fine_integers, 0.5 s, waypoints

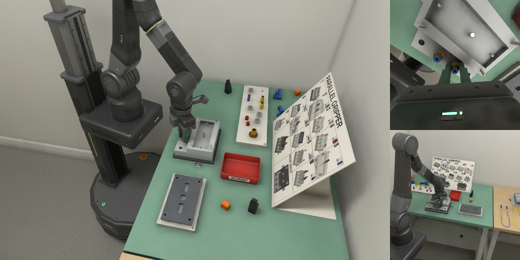R 399 -90 49, 0 0 -100, 84 -54 0, 20. Base. Camera 773 -735 774, -33 65 -68, 89 45 -1
39878,-8962,4917,27544,15073,65,2032,0,0,0

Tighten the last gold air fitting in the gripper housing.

39808,-9043,4909,28084,14046,63,3529,0,-12,-1
